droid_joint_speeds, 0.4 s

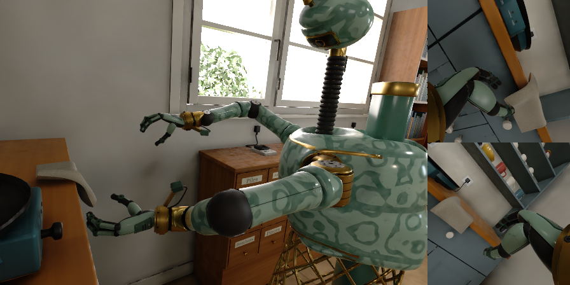R joints 121 31 59 89 1 10 -62, 554 -11 924, 55 45 -71, 55 45 71, 50, tips 12 8 105, 18 70 106, 3 71 105. L joints 88 45 59 105 -13 89 55, 539 246 811, 95 -17 26, -25 -92 31, 52, tips 13 -7 104, 18 -71 105, 3 -72 106. Torso joints 481. Camera 217 682 1088, 19 -96 -22, -98 -21 7

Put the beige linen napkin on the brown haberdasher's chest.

[0.00, 0.00, 0.00, 0.00, 0.00, 0.00, 0.00, 0.38, 0.000, 0.000, 0.000, 0.000, 0.000, 0.000, 0.000, 0.000, 0.000, -0.07, 0.06, 0.19, -0.02, 0.06, -0.22, 0.46, 0.35, 0.000, 0.000, 0.000, 0.000, 0.000, 0.000, 0.000, 0.000, 0.000, 0.000]
